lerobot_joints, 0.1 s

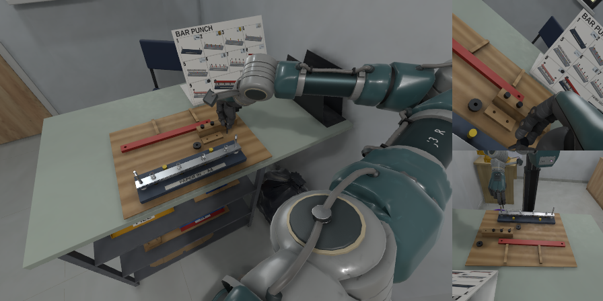R joints 63 104 -65 129 64 -61 55, 405 -406 944, 0 0 -100, 94 -34 0, 5, tips 15 37 125, 25 56 125, 6 58 126, -10 43 56, -22 42 51. Torso joints 630. Base. Camera 103 -63 1348, 44 -48 -76, -75 -67 0
{"j1.pos": 62.9, "j2.pos": 104.2, "j3.pos": -65.3, "j4.pos": 128.6, "j5.pos": 63.8, "j6.pos": -60.6, "j7.pos": 55.0, "grip.pos": 5, "thumb_x.pos": 14.8, "thumb_y.pos": 36.7, "thumb_z.pos": 124.6, "index_x.pos": 24.5, "index_y.pos": 55.5, "index_z.pos": 125.3, "middle_x.pos": 6.0, "middle_y.pos": 57.8, "middle_z.pos": 126.1, "ring_x.pos": -10.0, "ring_y.pos": 42.8, "ring_z.pos": 55.9, "little_x.pos": -21.9, "little_y.pos": 42.0, "little_z.pos": 50.6, "t1.pos": 630.4, "forward.pos": 0.0, "left.pos": 0.0, "turn_left.pos": 0.0}

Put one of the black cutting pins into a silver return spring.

{"j1.pos": 62.0, "j2.pos": 105.0, "j3.pos": -66.6, "j4.pos": 132.9, "j5.pos": 61.0, "j6.pos": -60.6, "j7.pos": 59.5, "grip.pos": 0, "thumb_x.pos": 15.9, "thumb_y.pos": 55.2, "thumb_z.pos": 117.7, "index_x.pos": 22.6, "index_y.pos": 48.2, "index_z.pos": 122.6, "middle_x.pos": 5.4, "middle_y.pos": 48.0, "middle_z.pos": 121.7, "ring_x.pos": -10.1, "ring_y.pos": 43.0, "ring_z.pos": 55.8, "little_x.pos": -21.6, "little_y.pos": 42.0, "little_z.pos": 50.5, "t1.pos": 630.4, "forward.pos": 0.0, "left.pos": 0.0, "turn_left.pos": 0.0}
